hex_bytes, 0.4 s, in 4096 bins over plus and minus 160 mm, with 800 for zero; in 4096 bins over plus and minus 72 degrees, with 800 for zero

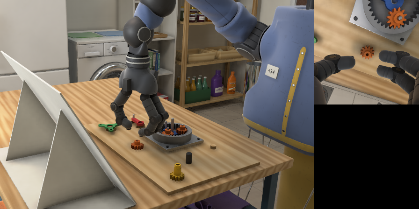R -42 393 967, 0 100 0, 80 0 -60, 39, tips 0 -32 159, 15 30 160, -15 30 160. Camera 450, 1 31 95, 100 -3 0

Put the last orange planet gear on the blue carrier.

80B7FB89D800800800BDC800800800800800800800800800
